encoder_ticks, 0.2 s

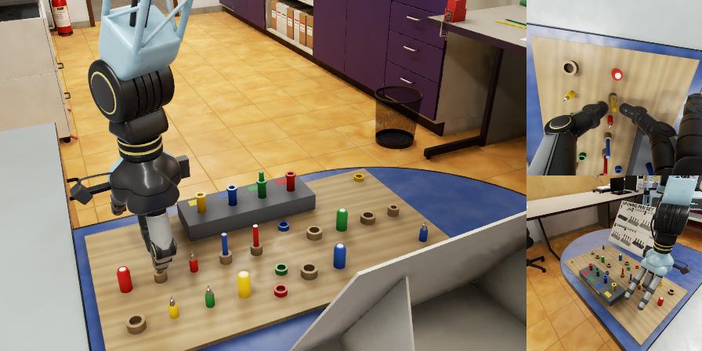R joints 2 47 -7 103 9 27 20, 736 -98 72, 6 -4 -100, 83 -56 7, 18, tips 0 -22 176, 30 120 161, 0 19 177, -30 124 157. Torso joints 530. Camera 254 378 566, 44 -75 -49, -87 -49 -3
2071,2587,1963,3216,2145,2353,2271,18,0,-22,176,30,120,161,0,19,177,-30,124,157,530

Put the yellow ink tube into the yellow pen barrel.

2072,2593,1964,3217,2146,2345,2270,20,0,-23,176,30,124,157,0,20,179,-30,124,157,530
